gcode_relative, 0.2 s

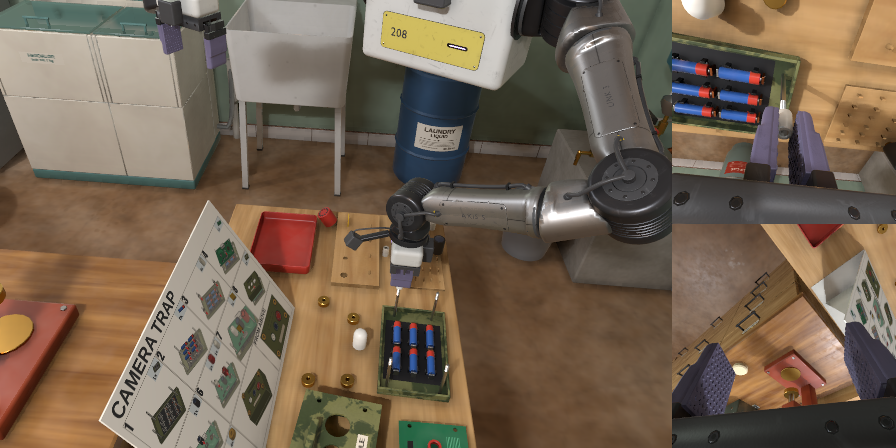R 410 -300 472, 0 0 -100, 0 100 0, 94. L 348 122 118, 0 0 -100, -90 -45 0, 13. Base. Camera 1013 372 803, -67 -40 -63, -55 84 4

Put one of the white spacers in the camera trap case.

T2 G91 G1 X0.6 Y0.7 Z-4.8 A0.0 B0.0 C0.0 S8.0
